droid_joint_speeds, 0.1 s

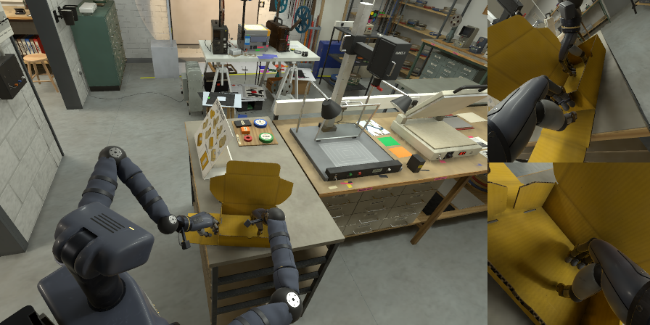R joints 76 17 -75 64 83 -58 -17, 655 3 878, 1 0 -100, 51 86 1, 44, tips 15 17 124, 21 75 126, 4 77 125, -13 77 122, -27 79 109. L joints 113 43 -133 137 14 -60 109, 481 105 913, 34 -11 -93, -89 29 -36, 8, tips 15 -36 124, 21 -59 126, 5 -59 125, -12 -59 122, -28 -60 110. Torso joints 630. Base. Camera 3 -386 1860, 62 47 -63, 65 -76 8

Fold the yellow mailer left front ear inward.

[-0.04, -0.01, -0.02, -0.02, -0.02, 0.04, -0.02, 0.50, 0.000, 0.000, 0.000, 0.000, 0.000, 0.000, 0.000, 0.000, 0.000, 0.000, 0.000, 0.000, 0.000, 0.000, 0.000, -0.21, 0.30, 0.08, -0.16, -0.27, 0.52, -0.35, 0.91, 0.000, 0.000, 0.000, 0.000, 0.000, 0.000, 0.000, 0.000, 0.000, 0.000, 0.000, 0.000, 0.000, 0.000, 0.000, 0.030, 0.000, 0.000, 0.00]
